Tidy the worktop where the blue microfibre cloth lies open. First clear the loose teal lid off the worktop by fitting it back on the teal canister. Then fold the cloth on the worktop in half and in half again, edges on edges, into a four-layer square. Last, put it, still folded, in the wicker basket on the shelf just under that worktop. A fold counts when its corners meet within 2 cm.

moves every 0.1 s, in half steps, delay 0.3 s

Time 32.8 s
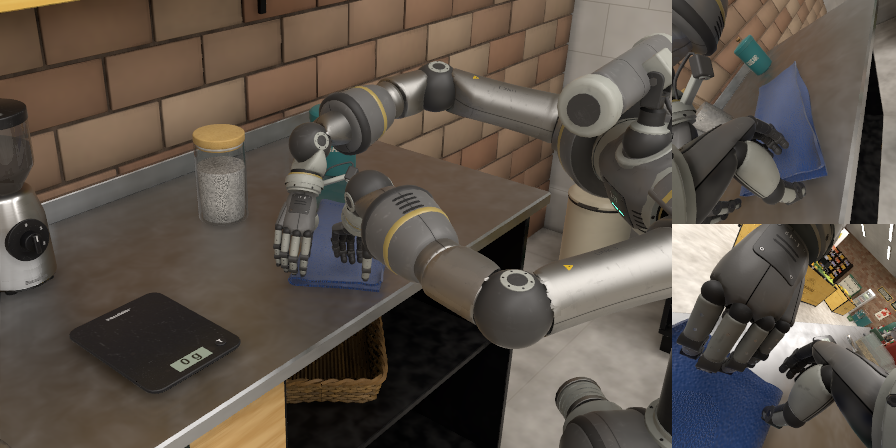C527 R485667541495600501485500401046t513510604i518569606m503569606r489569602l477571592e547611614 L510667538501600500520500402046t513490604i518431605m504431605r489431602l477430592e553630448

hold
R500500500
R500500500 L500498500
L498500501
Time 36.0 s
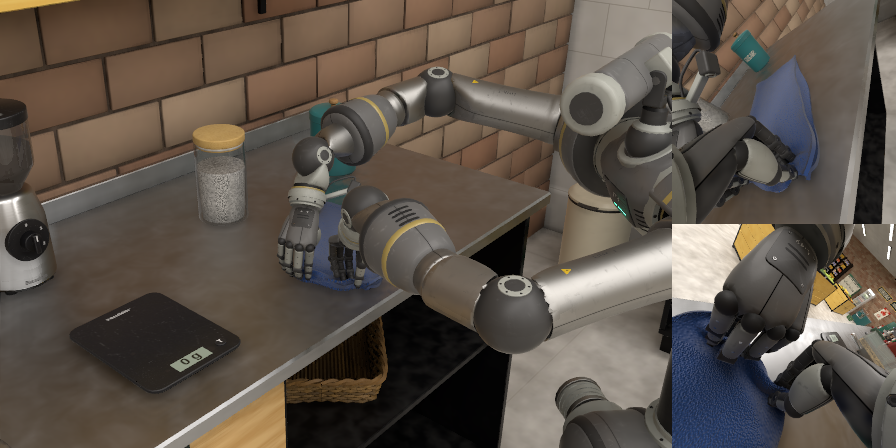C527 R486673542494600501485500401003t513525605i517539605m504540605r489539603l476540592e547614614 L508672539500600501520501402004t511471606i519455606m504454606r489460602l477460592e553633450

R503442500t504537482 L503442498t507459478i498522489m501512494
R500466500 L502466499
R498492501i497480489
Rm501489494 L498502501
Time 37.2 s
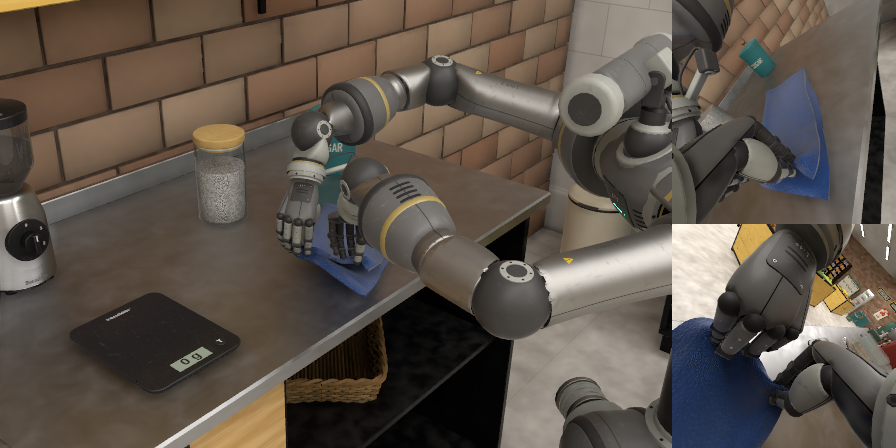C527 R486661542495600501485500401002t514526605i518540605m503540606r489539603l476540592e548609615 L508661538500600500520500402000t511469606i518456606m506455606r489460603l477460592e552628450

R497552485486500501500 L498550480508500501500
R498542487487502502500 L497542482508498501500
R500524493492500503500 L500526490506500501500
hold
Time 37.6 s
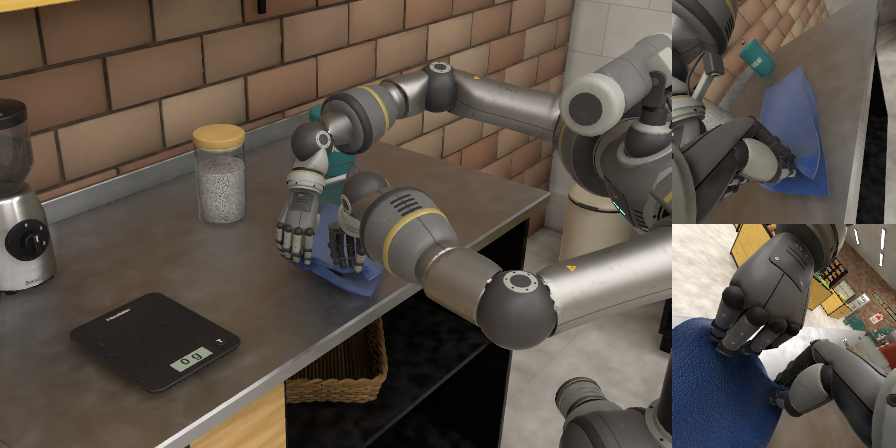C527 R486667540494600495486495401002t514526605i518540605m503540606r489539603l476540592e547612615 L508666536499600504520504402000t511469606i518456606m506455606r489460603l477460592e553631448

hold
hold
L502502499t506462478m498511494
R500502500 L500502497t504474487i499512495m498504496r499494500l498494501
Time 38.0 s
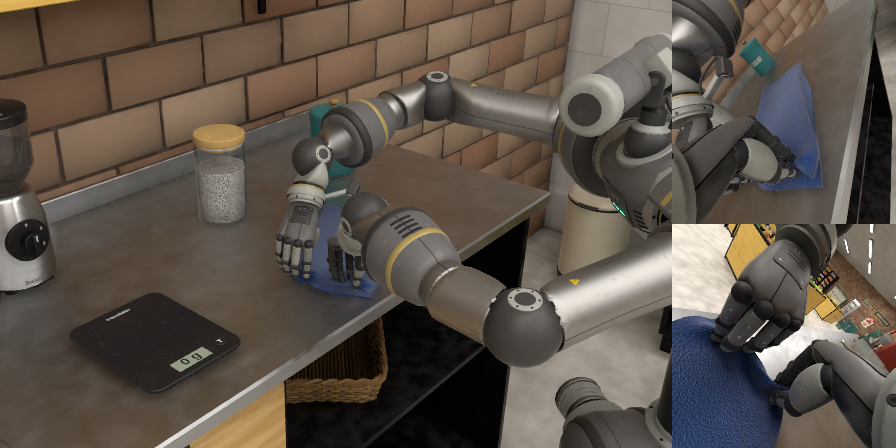C527 R485671539493599491486490402001t514526605i518541605m503540606r489539603l476540592e547617616 L508671535499600507520507402000t511469606i518456606m506455606r489460603l477460592e555635445

Lt502501498i500493500m499487500r499484501l497481502
L499500496t503519499i499478499m501478499r500475500l500472500
Lt502524500i499476499m501480500r500482499
L499498496t501521500i499481499m500487500r501491498
L498494494503500500500t500508500i500493500m500495500r501493499l501495499
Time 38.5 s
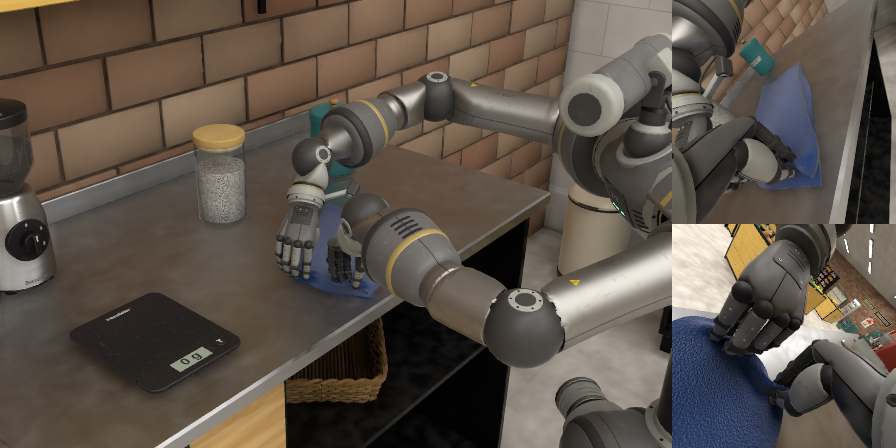C527 R485671539493599491486490402001t514526605i518541605m503540606r489539603l476540592e547617616 L508671534499600507520507402003t510468605i519454606m503451605r488453603l475453593e555635445

L497490490506500501500i500499500m500499500
L498488487507500503500
L498486487506500501500r500499500
L498486487506500501500
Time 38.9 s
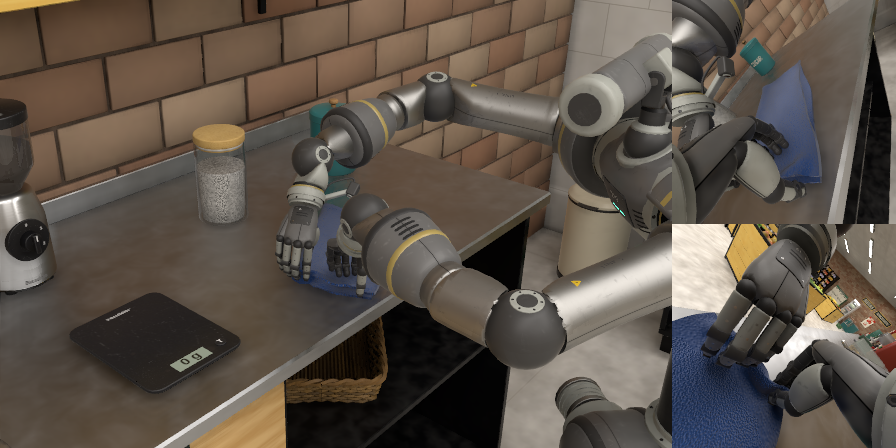C527 R485671539493599491486490402001t514526605i518541605m503540606r489539603l476540592e547617616 L508670533499600507520507402048t513491605i518430605m503431606r489434602l477431592e555635444

L498488487506498501500
L500492493
hold
hold
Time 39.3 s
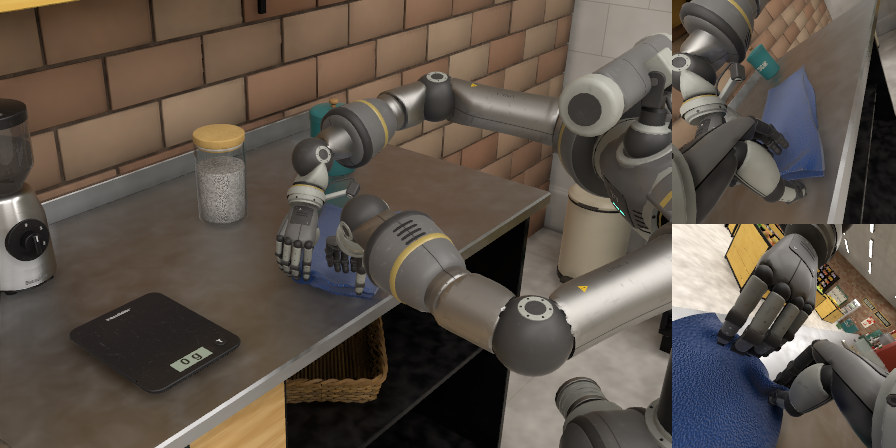C527 R485671539493599491486490402001t514526605i518541605m503540606r489539603l476540592e547617616 L507668531498599512520512403047t513491605i518431605m503431606r490431602l477429592e557635441

hold
L501516509t500498500i500502500m500502500r500502500l500501500
L501532519t500495500i500505500m500505500r500505500l500504500
L501538519i500505500m500505500r500505500l500504500
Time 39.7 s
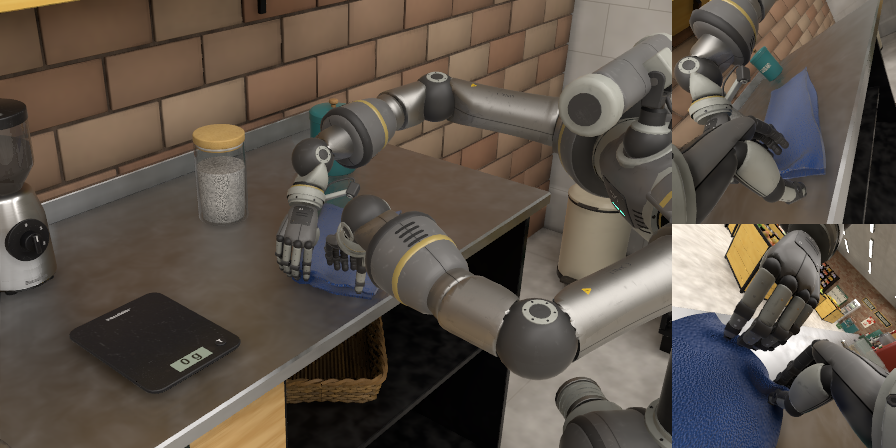C527 R485671539493599491486490402001t514526605i518541605m503540606r489539603l476540592e547617616 L507666530497599513520514403047t513490605i518431605m503431606r490431602l477429592e558635440

L500532510t500496500i500505500m500506500r500505500l500504500
L501518504t500496500i500505500m500506500r500505500l500504500
L500510503t500495500i500506500m500506500r500505500l500504500
L498510504i500506500m500506500r500506500l500504500
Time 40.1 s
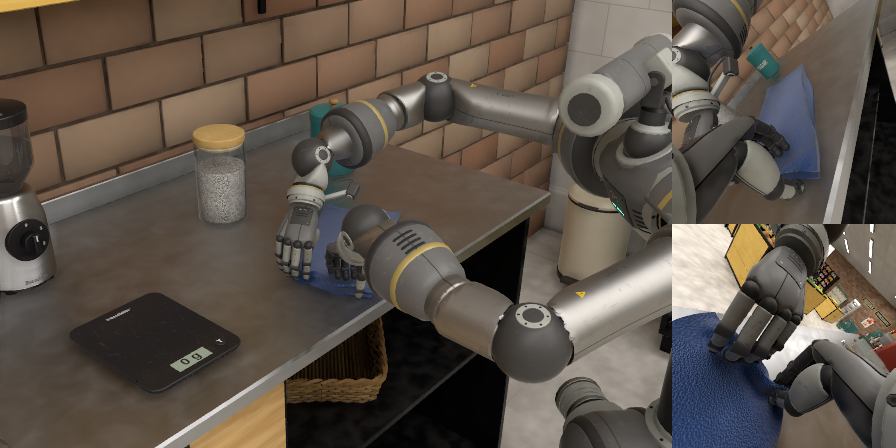C527 R485671539493599491486490402001t514526605i518541605m503540606r489539603l476540592e547617616 L507672533498599513520513403038t513486605i518436606m503436606r490435602l477433592e557638442

L498510504i500506500m500506500r500506500l500504500
Lt500493500i500507500m500506500r500506500l500505500
L500510503i500507499m500507499r500506500l500505500
L500510503t500492499i500507499m500507499r500506500l500505500
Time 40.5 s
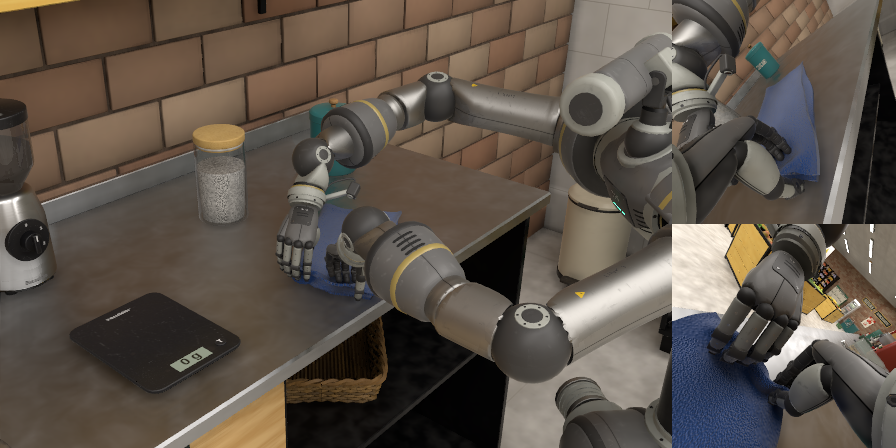C527 R486671539493599491486490402001t514526605i518541605m503540606r489539603l476540592e547617616 L507673533497599513520513403032t513486605i518442606m503443606r490442602l477438592e557639442

L500510503t500492499i500507499m500506499r500506500l500505500
L500510503t500492500i500505500m500506500r500506500l500505500
L500510503t500494500i500505500m500505500r500506500l500505500
Lt500495500i500505500m500505500r500506499l500505500
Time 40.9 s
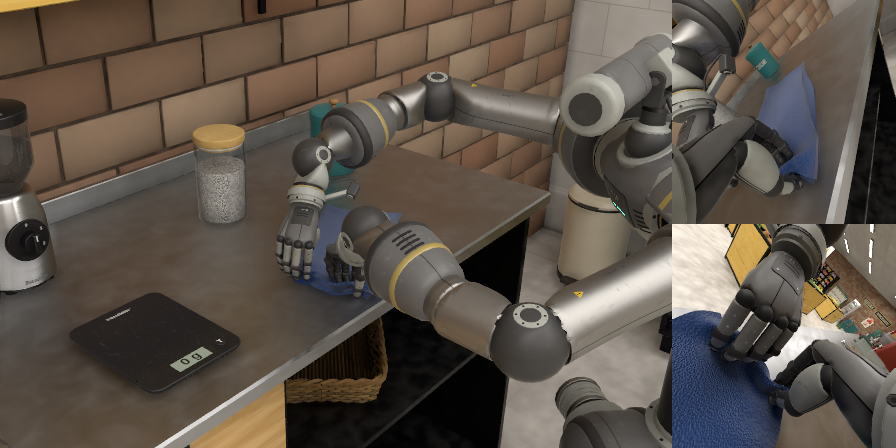C527 R486671539493599491486490402001t514526605i518541605m503540606r489539603l476540592e547617616 L507673534497599513520514403019t512481605i518449605m503449605r489450603l477444592e557639443

L500510500t500493500i500506500m500506500r500507499l500505500
L500510500i500507499m500501499r500506499l500505500
Lt501492499i500507498m500500499l500506500
L500512500t501490499i500506498l500506500
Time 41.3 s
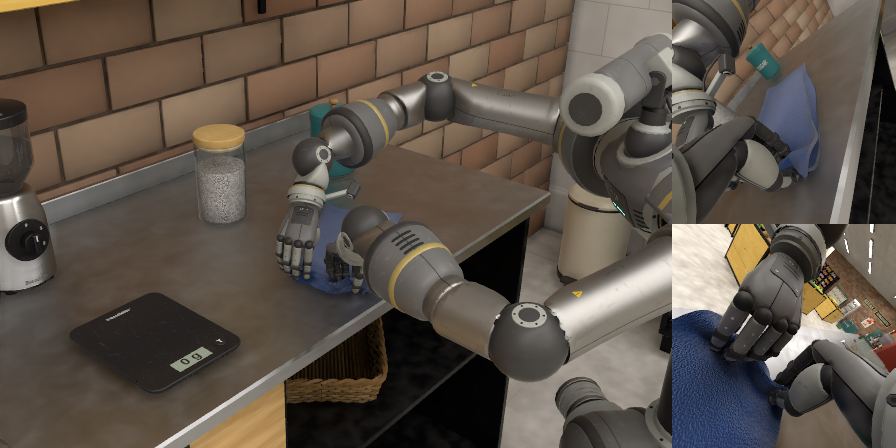C527 R486671539493599491486490402001t514526605i518541605m503540606r489539603l476540592e547617616 L507673535497599514520514403008t512474605i518453606m503454606r489456603l477451592e556639443

Lt501488497i499507498m500503500l500505500
L501510502t503475490i498514495m501507498
R498498501 L501506502t505464481i497521490m501511496
R500482503 L502486503496502498500t506461478i497522489m501511495e495480504
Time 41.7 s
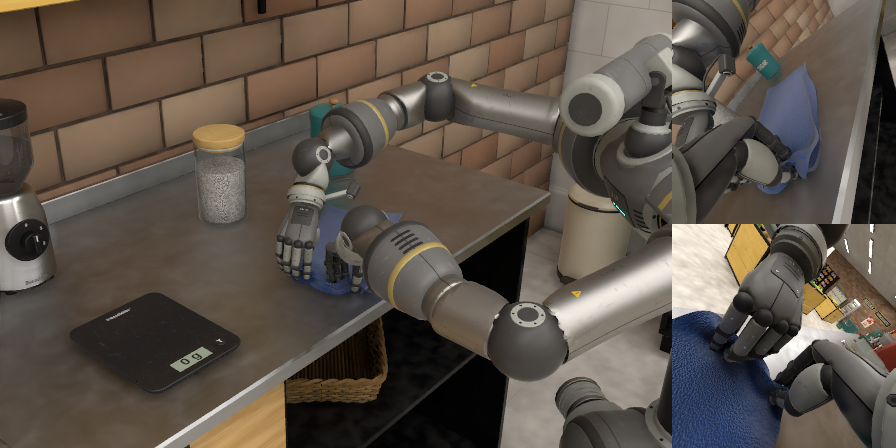C527 R486671539493599491486490402001t514526605i518541605m503540606r489539603l476540592e547617616 L507673535497599514520514403004t512472606i518456606m503454605r489460603l477458592e556639444

R501464504 L506462505493502497500
R500452507502500499500 L509442506490500497500m501511495
R502456506 L512444506490500497500
R500474503 L505466504494500499500
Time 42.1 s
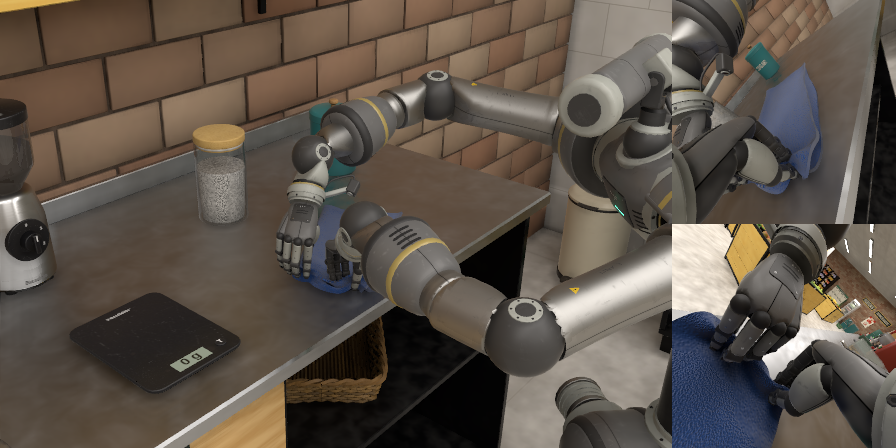C527 R485669539493599491486490402001t514526605i518541605m503540606r489539603l476540592e547616616 L507671536498599512520512403001t512471606i518458605m503456605r489460602l477460592e556638444

hold
Lt505461478
L502500499
R499496506 L502494503
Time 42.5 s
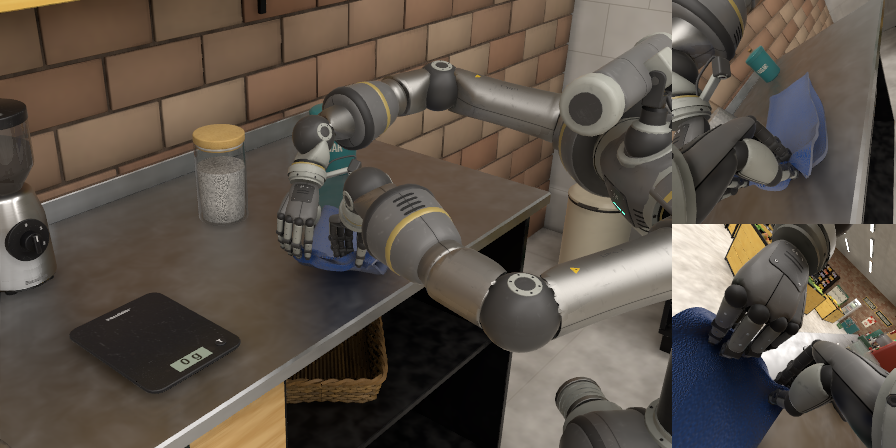C527 R486661540494599492486491401001t514526605i518541605m503540606r489539603l476540592e548612617 L508661537498600507520507402001t512471606i518458605m503457605r489460603l477460592e554630446

R503474528 L506472525
R507450551 L511448549497500500500
R512434568498500501500 L514436564e479452550
R513436569498500501500 L515436568497498500500
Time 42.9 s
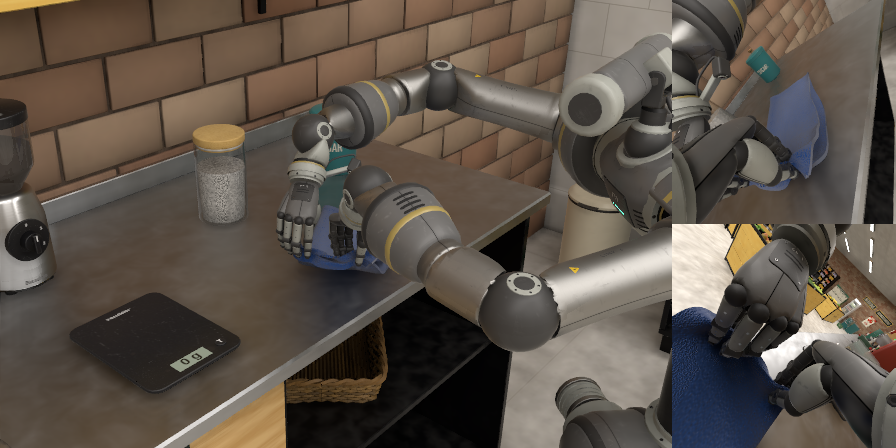C527 R486660540494599492486491401001t514526605i518541605m503540606r489539603l476540592e548612617 L508661538499600507520507402001t512471606i518458605m503457605r489460603l477460592e554630446

R513446572497500500500 L514444571
R513456579497500500500 L516454577499500498500
R516472587496498501500 L516470584496500498500
R516486590 L517486589e487474578
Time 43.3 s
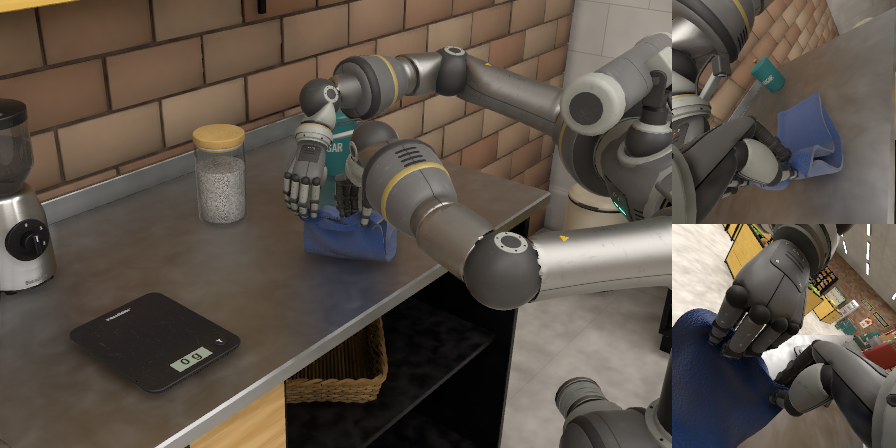C527 R489647554493599491485490402001t514527605i518541605m503540606r489539603l476540592e554607625 L511647551499600505520506402001t512471606i518458605m503457605r489460603l477460592e550622456

R517508592497500500500 L517506589497500500500e491484576
R514522588497500500500 L518522586e494496574
R515538585497500500500 L517536584497500500500e498504573
R516546580496500501500 L516544580e502494570
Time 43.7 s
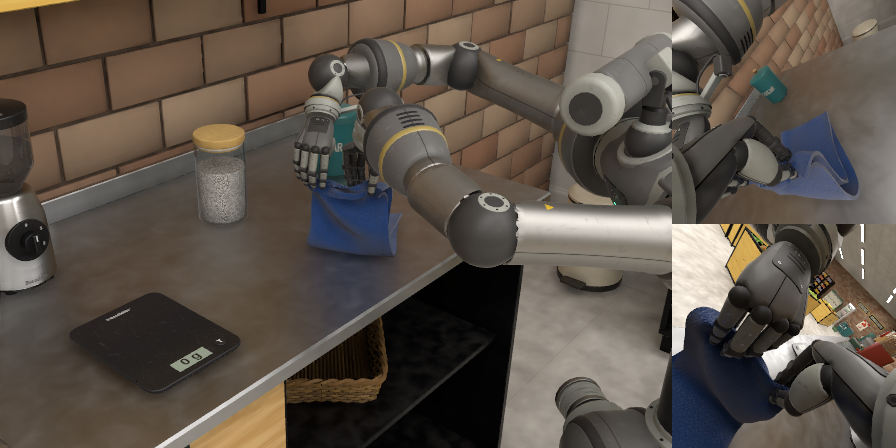C527 R492642571493599488486487402001t514527605i518541605m503540606r489539603l476540592e563607636 L515642568500600503520503402001t512471606i518458605m503457605r489460603l477460592e546616471

R514552571 L516552570e503498562
R510554562 L513554559500498500500
R508556549 L511556549
R507558544498500501500 L509556543499500498500
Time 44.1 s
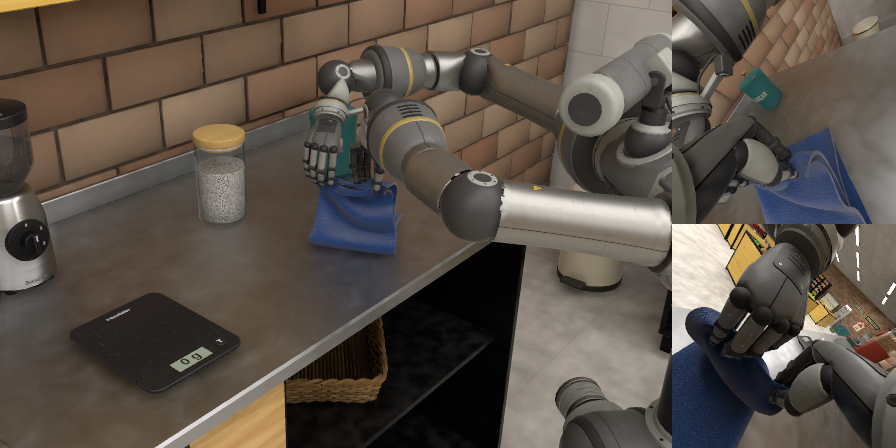C527 R496650589492599485486484402001t514527605i518541605m503540606r489539603l476540592e571612645 L518650586500600501520501402001t512471606i518458605m503457605r489460603l477460592e546615487

R506560540 L507558537497500500500
R506556535 L507556534
R502536520499500498500 L505536521
L503514508
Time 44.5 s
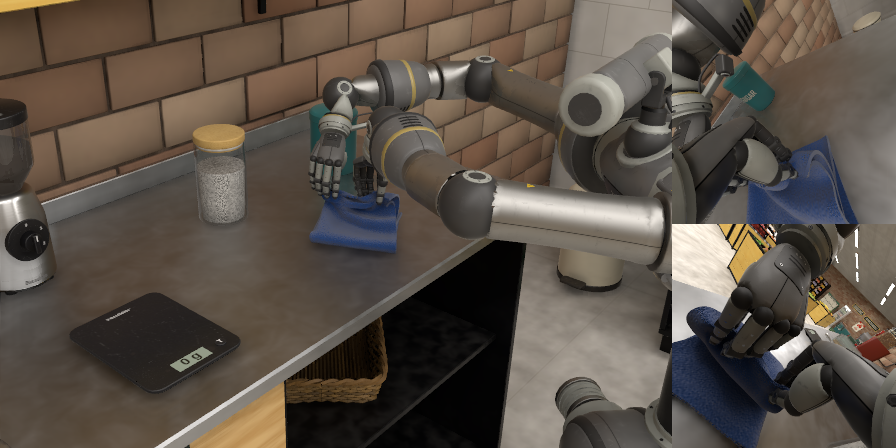C527 R498661599492598484486483402001t514527605i518541605m503540606r489539603l476540592e576617649 L520661595501600500520500402001t512471606i518458605m503457605r489460603l477460592e547619497

hold
hold
R500504503
hold
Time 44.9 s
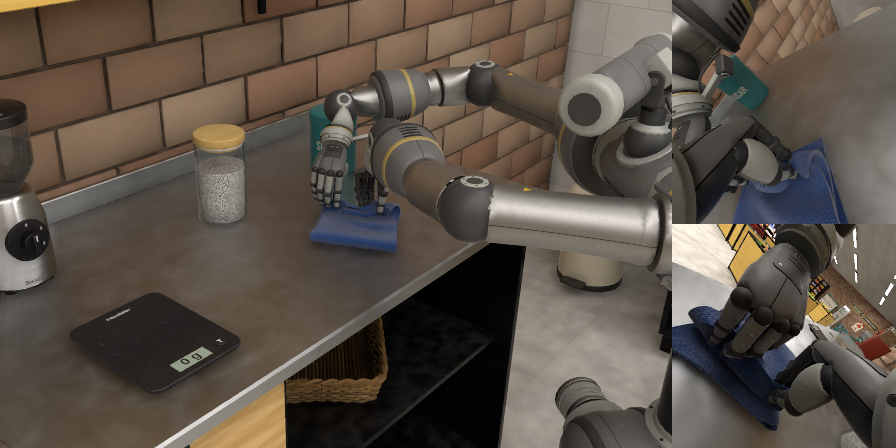C527 R498667602493598483486482403001t514527605i518541605m503540606r489539603l476540592e577620650 L521667599500600500521500402001t512471606i518458605m503457605r489460603l477460592e548623502

hold
R498480480 L500480483
R494458457 L497458465
R493446446 L496446454
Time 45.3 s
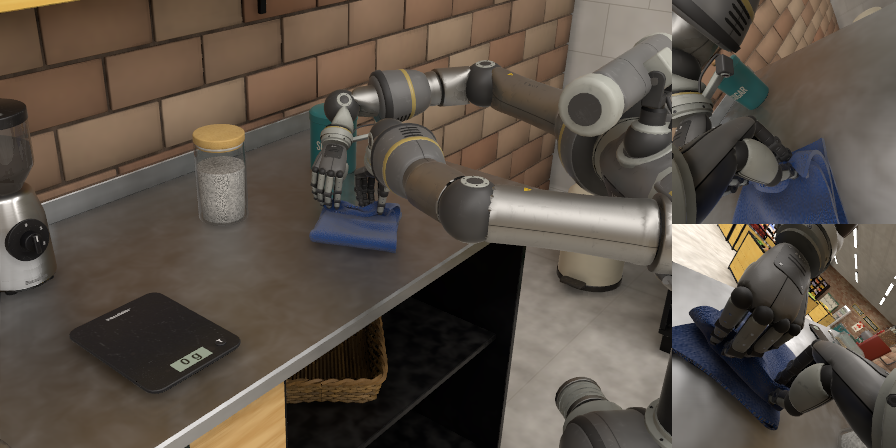C527 R498667602493598483486482403001t514527605i518541605m503540606r489539603l476540592e577620650 L521667599500600500521500402001t512471606i518458605m503457605r489460603l477460592e548623502

R493448449 L497448455
R492450451e482486486 L497452458
R493456453 L496456464
R499492481 L499490488
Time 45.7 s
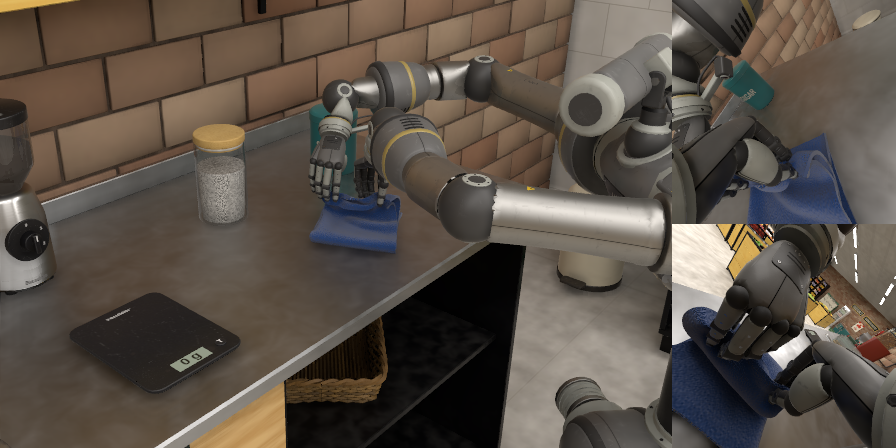C527 R498659594493598484486483403001t514527605i518541605m503540606r489539603l476540592e575617648 L520659592500600500521500402001t512471606i518458605m503457605r489460602l477460592e547619496

R502528513 L503528518
R503552535 L506552535
R501554536 L504552536
R505552534 L506550535
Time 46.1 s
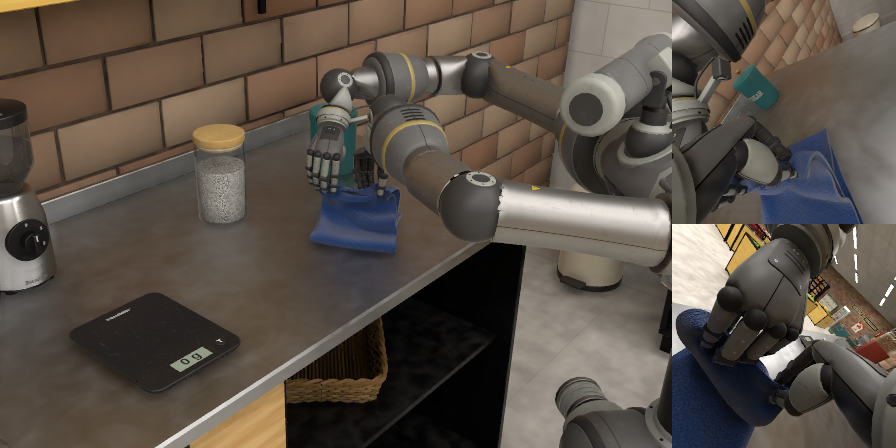C527 R497653587493598484486483402001t514527605i518541605m503540606r489539603l476540592e572615646 L520654587500600500521500402001t512471606i518458605m503457605r489461602l477460592e546616490

R505548534 L507548534
R502532523 L504532522
L500514507
R500500500
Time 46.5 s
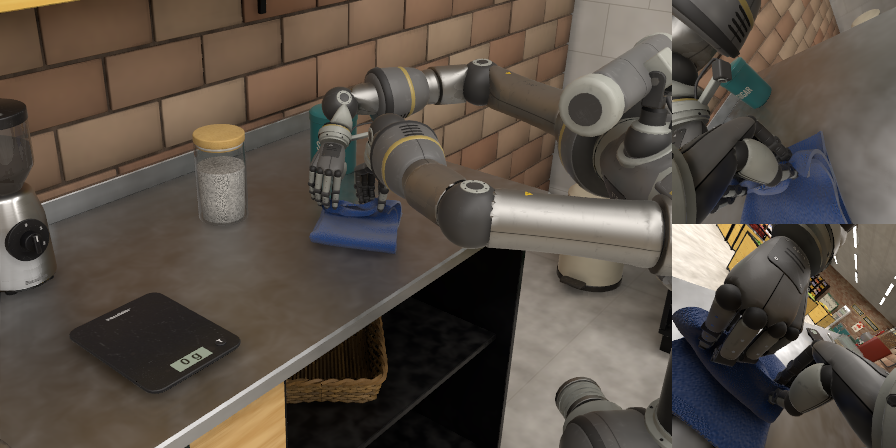C527 R498665595493598483486482403001t514527605i518541605m503540606r489539603l476540592e575619648 L521665595500600500521500402001t512471606i518458605m503457605r489461602l477460592e547622496

hold
hold
hold
R500500503501498494500t503535483i496479489 L501500502t505462479r500501500
